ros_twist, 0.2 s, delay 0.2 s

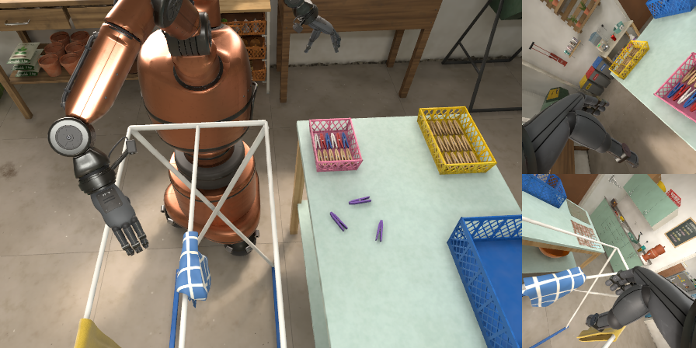R -51 -729 1153, 6 -8 -100, 52 -85 10, 57, tips 13 5 105, 18 74 106, 3 74 105, -11 75 102. L 428 -32 1080, 0 0 -100, -100 0 0, 81, tips 13 10 103, 18 -89 104, 3 -89 105, -11 -90 102. Camera 185 -1111 1814, 2 61 -79, 100 -5 -1

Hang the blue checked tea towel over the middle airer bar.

finished: true
